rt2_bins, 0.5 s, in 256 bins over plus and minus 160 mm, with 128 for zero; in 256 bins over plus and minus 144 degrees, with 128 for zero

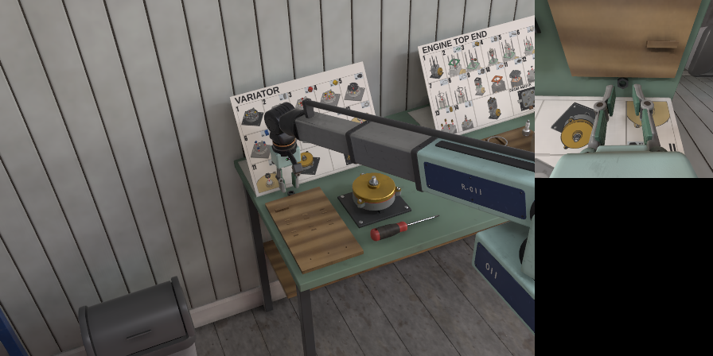R 313 -751 26, 0 0 -100, 100 5 0, 28. Base. Camera 714 546 1120, -20 -76 -62, -94 33 -11

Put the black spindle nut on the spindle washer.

0 124 136 125 128 128 124 170 128 128 128
